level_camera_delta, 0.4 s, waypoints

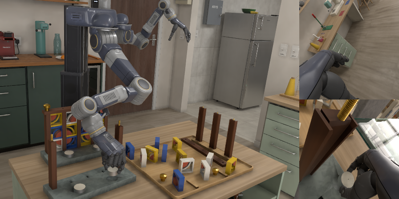R -89 539 935, 0 100 1, 92 0 -39, 19, tips 15 23 124, 15 70 125, 6 44 63, -9 41 57, -20 39 53. L 200 159 1933, 0 100 0, -100 0 9, 96, tips 15 12 123, 21 -106 124, 4 -106 125, -13 -107 122, -28 -104 102. Base. Camera 604, 2 28 96, 100 -7 0

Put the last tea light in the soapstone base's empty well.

R499509500500500500485t501511498i501489498m500500500r500500500l500501500 L500501501500500500500t500500500 B500500500
